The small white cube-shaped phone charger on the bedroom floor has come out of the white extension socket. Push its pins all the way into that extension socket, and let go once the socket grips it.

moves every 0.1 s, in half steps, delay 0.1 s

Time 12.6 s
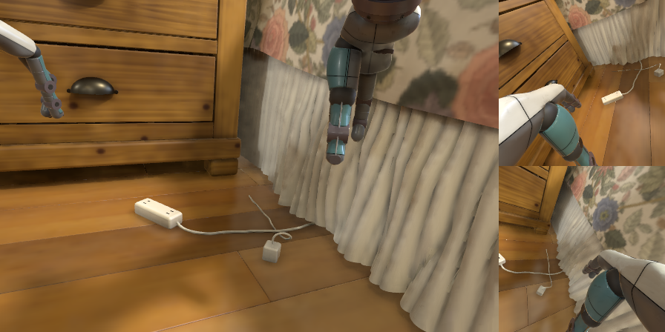C519 R533525354501600500535499594119t521487652i530630654m506630655e495472219 L409532371500600499464499407119t521513652i530370654m506370654e305466281

hold
R494512507t500503501i500497501m500496500
R485532517500498500500t500507501i500493501m500493500
R473560530t500510501i500490501m500490500
R469578541500496500500t500511500i500489500m500489500
R463590546t500510500i500490500m500489500
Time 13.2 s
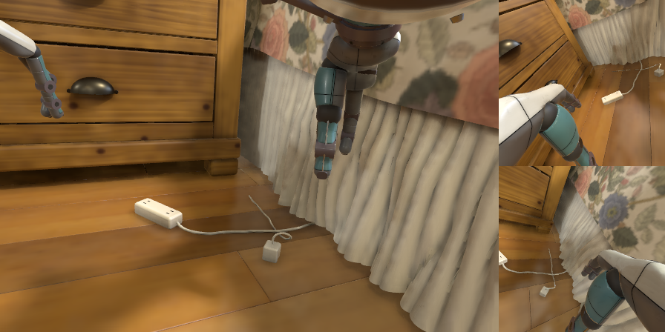C519 R529533358500600500534500594105t522495653i530620655m506622654e493473222 L409532371500600499464499407119t521513652i530370654m506370654e305466281

R463594546500496500500t500511500i500490500m500489500
R461596546500496500500t500506501i500497500m500498500
R464596544t501519500i500489500m500494500
R470590538502496499500t500502500i500499500m500498500
R473580530502496499500t500502500i500498500
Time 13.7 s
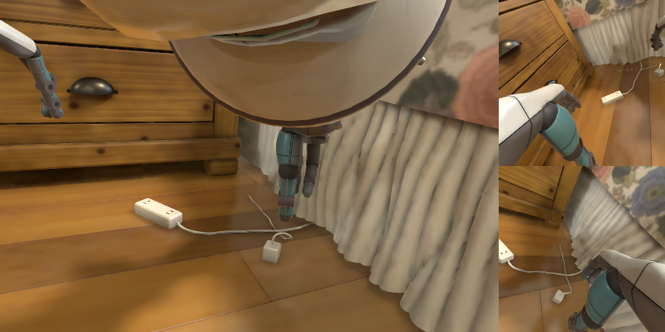C519 R520556369500600499532501595075t522513654i530607655m506610654e487476236 L409532371500600499464499407119t521513652i530370654m506370654e305466281

R482560522t499493500i500503500m500499500e510496534
R488542515502498501500e521494522
R498524506e522494510
hold
hold
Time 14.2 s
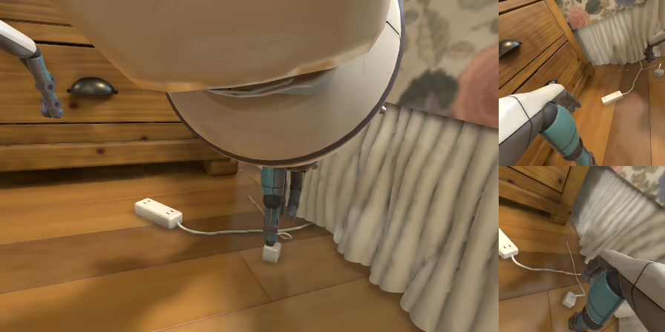C519 R517568374500600500530500596080t521508654i530608655m506608655e488475244 L409532371500600499464499407119t521513652i530370654m506370654e305466281

R501500498
hold
hold
R499504502t500498500i500501500
R495522505t500502500i500498500m500496500
R489544510t500506500i500494500m500493500
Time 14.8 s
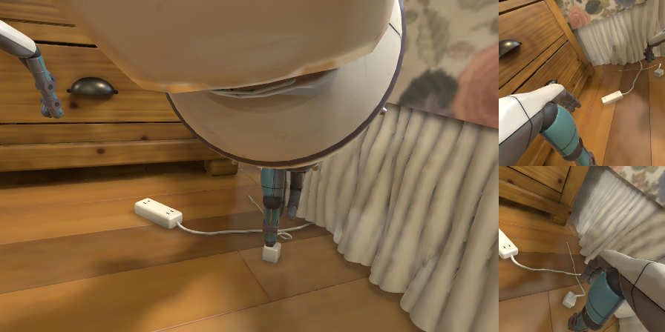C519 R517569374500600501530500596081t521507654i530609655m506608655e488475244 L409532371500600499464499407119t521513652i530370654m506370654e305466281

R487560509498502499500t500509500i500491500m500490500
R492558506t500509500i500490500m500489500
R497544503t500509500i500489500m500489500
R500530500501502498500t500509500i500489500m500489500
Rt500509500i500489500m500489500 L500500500
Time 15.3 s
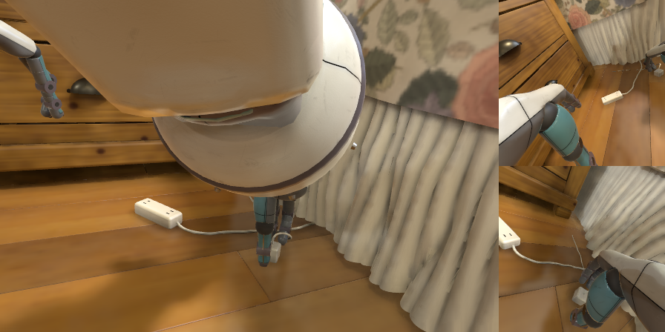C519 R515582375500600499530501595055t521519654i530595655m506593655e486475251 L409532371500600499464499407119t521513652i530370654m506370654e305466281

R499506498t500509500i500489500m500489500
Rt500510500i500489500m500489500
Rt500511500i500489500m500489500
Rt500512499m500494499
Rt500505499i500497499m500499499
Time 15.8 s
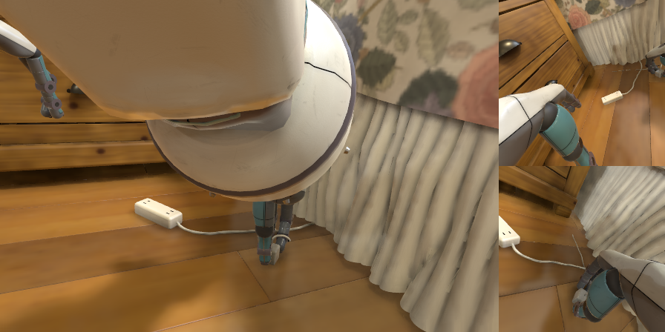C519 R515583375501600500531500595025t521532654i530579655m506577655e485475253 L409532371500600499464499407119t521513652i530370654m506370654e305466281

R500500500t501518495i500486496m500493497
Rt503532489i499477492m500487496
Rt505541484i499471489m501484494
R499490502
R499474502
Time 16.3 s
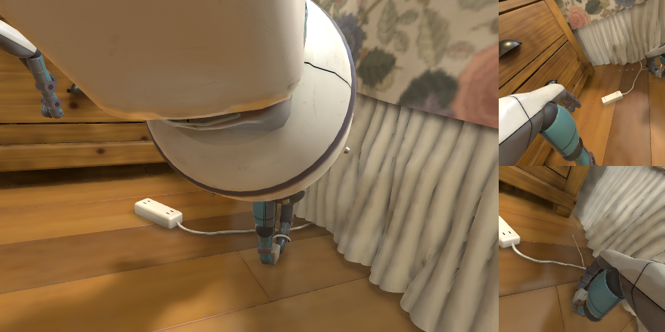C519 R515583375501600500531500595021t521535654i529577655m506576655e484475253 L409532371500600499464499407119t521513652i530370654m506370654e305466281

R490454506500498500500t504538485i500473489e515500475
R472438513500496500500t504536486i500474490m500486494e524498473
R446438525499496502500t504535488i501475491m500486495e521496485
R423452536499496502500t503533489i502476492m500487495e507498504
R417470540499496502500t503532489i501477492e508496519
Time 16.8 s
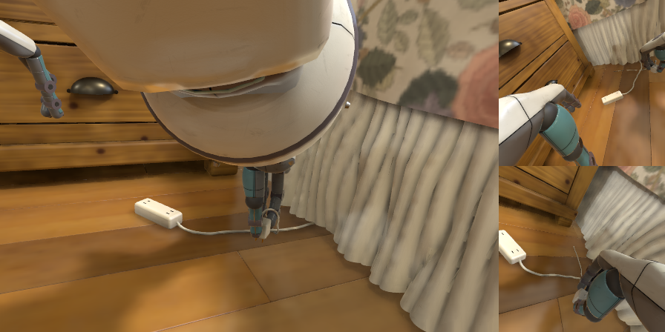C519 R508570379500600500529500596021t521535654i529577655m505576655e487475248 L409532371500600499464499407119t521513652i530370654m506370654e305466281

R424480536500496500500t503530490i499479492m501488495e498498522
R450486524t503528492i499481493m501489496
R472494511t503526492i500482493m501490496
Rt502525493i500482494
Ri500483494
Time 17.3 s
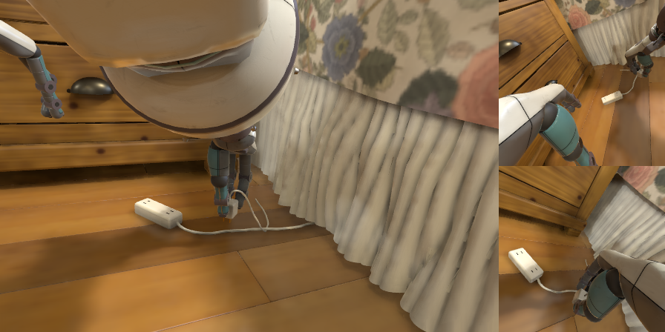C519 R494567385501600500527500596022t521534654i530576655m506576655e486475252 L409532371500600499464499407119t521513652i530370654m506370654e305466281

hold
R500500500499498502500t503530490i499480493m500489495
R493500504500490500500t505541484i499473489m501485493
R483498510500482500500t505543483
R469498517502472501500i498473488
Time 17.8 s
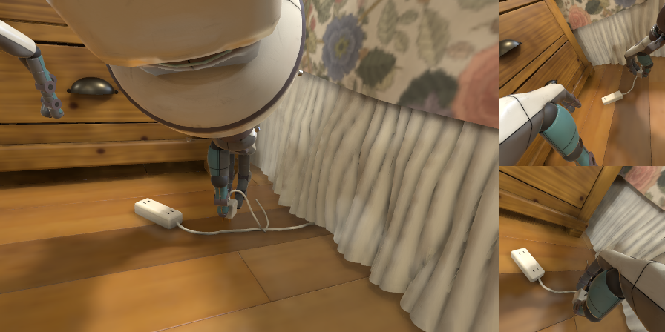C519 R494567386500600500523500597021t521534654i532575655m506576655e487474252 L409532371500600499464499407119t521513652i530370654m506370654e305466281

R463498521501466502500m500484493
R461498521500462500500
R461496521500462500500
R460496520499462502500
R461496523499462502500
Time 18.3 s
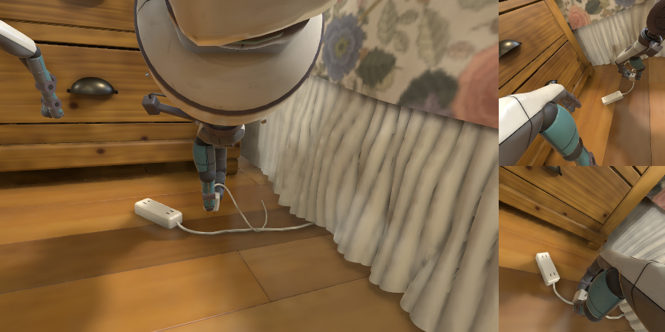C519 R485566391501600500494500600021t520534654i528576655m506575655e497470258 L409532371500600499464499407119t521513652i530370654m506370654e305466281

R461496523499462502500
R461498521499462502500
R461496523499462502500
R461496523499462502500
R461496523499462502500
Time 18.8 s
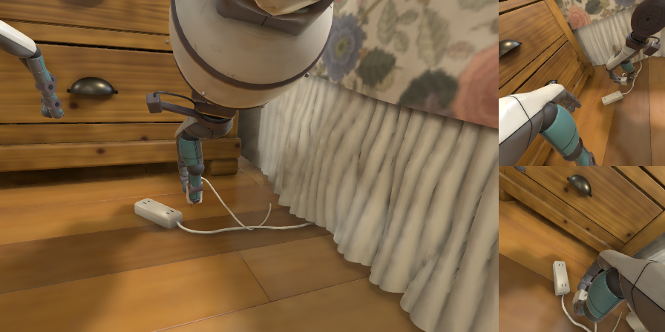C519 R475566396502600500462500593021t520534654i528576655m506575655e505464271 L409532371500600499464499407119t521513652i530370654m506370654e305466281

R461496523499462502500e507472562
R459496522499462502500e496474563
R461496523499462502500
R460496520499462502500
R460496520499462502500
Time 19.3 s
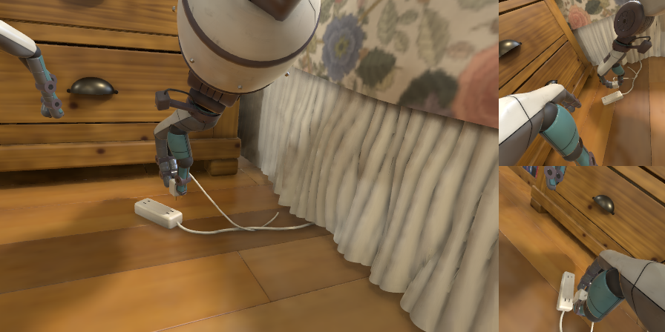C519 R465565401501600501434500575021t520534654i528576655m506575655e505458285 L409532371500600499464499407119t521513652i530370654m506370654e305466281

R464498518500464500500
R469498517500466500500
R480498511498472499500
R488498507498480501500
R495498503500488500500
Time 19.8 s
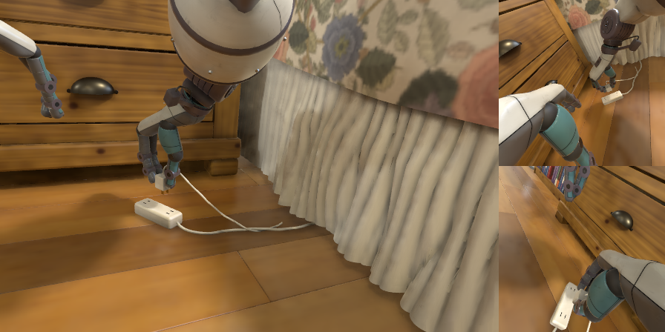C519 R458565405501600501416500554021t520534654i528576655m506575655e497454298 L409532371500600499464499407119t521513652i530370654m506370654e305466281

R498500501500496500500
hold
hold
hold
R491514494
R484530490500502500500
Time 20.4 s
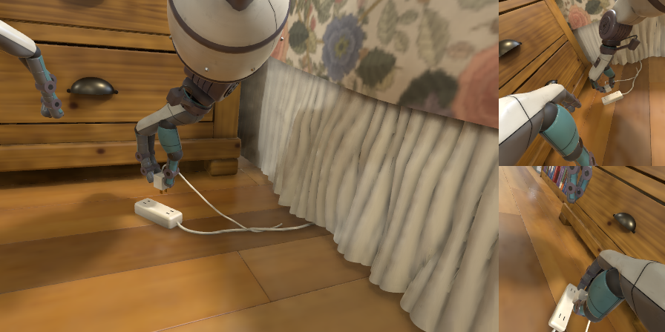C519 R457565406500600501414500551021t520534654i528576655m506575655e495454300 L409532371500600499464499407119t521513652i530370654m506370654e305466281

R484536490
R495530497
R500524500
R498522499
R500520500
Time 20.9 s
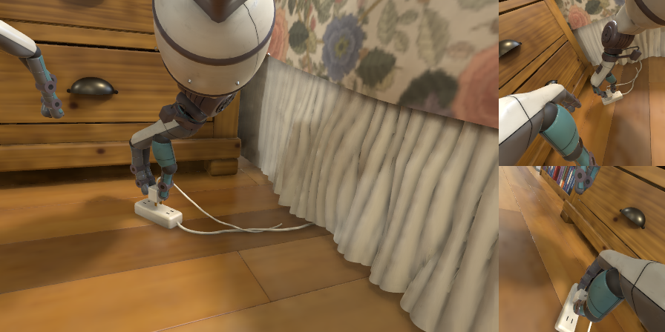C519 R455572404500600501415500552021t520534654i528576655m506575655e488455302 L409532371500600499464499407119t521513652i530370654m506370654e305466281

R498516499
R501514498
R501512498
R501512498
R501514496
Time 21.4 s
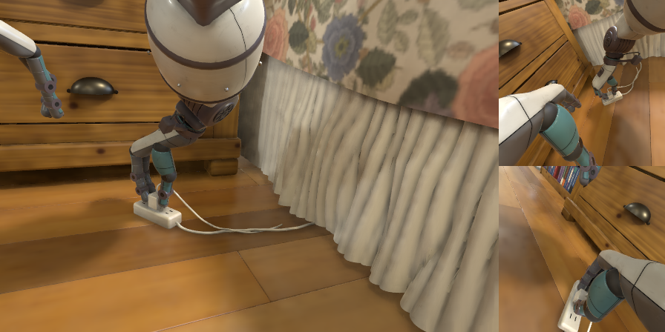C519 R455576404500600501415500552021t520534654i527575655m506575655e484454304 L409532371500600500464499407119t521513652i530370654m506370654e305466281

hold
hold
R501500498
R500490500
R500488500
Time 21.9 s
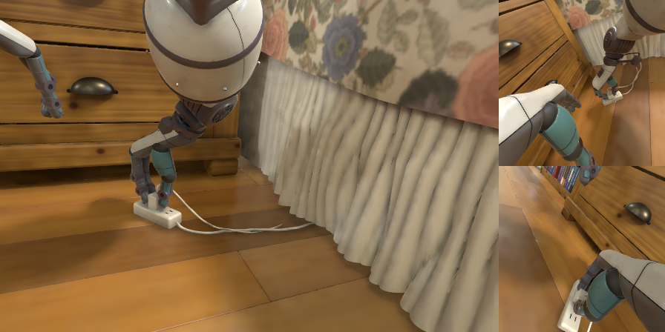C519 R455576404501600501415500552021t520534654i527576655m506575655e484454305 L409532371500600499464499407119t521513652i530370654m506370654e305466281

R499490502
hold
hold
hold
hold
